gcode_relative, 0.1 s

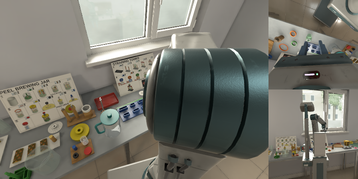R 356 -132 331, -1 -1 -100, -60 80 0, 38. Base. Head -14 42. Camera 4 131 743, 72 -18 -68, -24 -97 0

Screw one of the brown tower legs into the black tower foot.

G91 G1 X17.9 Y20.8 Z-3.9 A0.2 B0.0 C2.9 S38.2
